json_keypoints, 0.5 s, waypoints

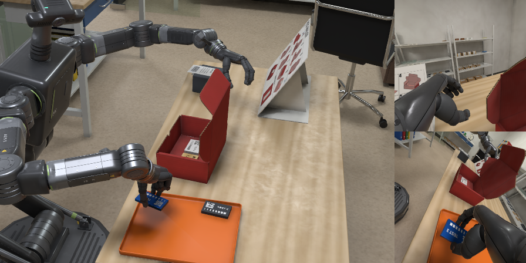R 501 -329 64, 0 2 -100, 34 94 2, 40, tips 15 16 124, 24 70 125, 6 71 125, -10 41 57, -22 41 52. L 699 188 188, 26 -62 -74, -91 9 -39, 42, tips 15 -18 125, 21 -75 126, 4 -75 125, -13 -76 121, -27 -78 109. Base. Camera 757 -1479 1017, -10 84 -53, 99 14 4
{"right": {"points": [500.0, -331.6, 184.1, 490.3, -357.4, 63.6, 510.8, -301.3, 64.8], "thumb": [14.7, 15.6, 124.4], "index": [24.1, 69.9, 125.5], "middle": [6.4, 70.8, 125.1], "ring": [-10.0, 41.3, 56.8], "little": [-21.7, 41.4, 51.6]}, "left": {"points": [668.5, 262.6, 276.9, 671.0, 191.1, 175.7, 727.6, 185.4, 200.1], "thumb": [15.4, -18.0, 124.9], "index": [21.0, -74.9, 125.6], "middle": [4.0, -75.1, 125.5], "ring": [-12.6, -75.9, 121.3], "little": [-27.4, -77.9, 109.1]}, "base": [0.0, 0.0, 0.000]}

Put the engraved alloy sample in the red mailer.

{"right": {"points": [508.1, -244.9, 229.0, 490.6, -256.2, 108.7, 528.2, -231.9, 109.3], "thumb": [16.7, 36.5, 120.4], "index": [22.8, 59.2, 122.7], "middle": [6.4, 61.8, 122.1], "ring": [-10.0, 42.3, 55.8], "little": [-21.1, 40.8, 51.9]}, "left": {"points": [668.3, 263.2, 276.6, 670.8, 191.6, 175.5, 727.3, 185.8, 199.9], "thumb": [15.2, -17.8, 125.0], "index": [20.7, -74.6, 124.9], "ring": [-12.6, -75.2, 121.2], "little": [-26.8, -77.2, 109.0]}}
